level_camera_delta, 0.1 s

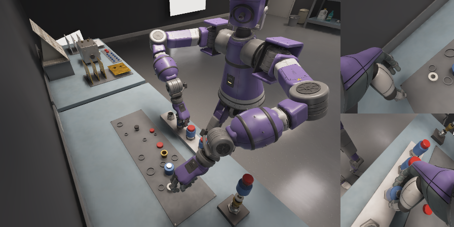R 47 710 769, -18 94 28, 57 33 -75, 34, tips 15 22 124, 24 69 125, 6 72 125, -10 42 56. L 42 627 342, 0 100 0, 92 0 40, 50, tips 15 -14 125, 24 -79 126, 6 -79 126, -10 -40 66. Base. Camera 789, -1 65 76, 100 2 0

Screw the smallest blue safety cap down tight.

R496501501501556502485t503533489i497485496m499482494r500499501 L499499500500500500499t500500500i500500500m500500500r500499500 B500500500
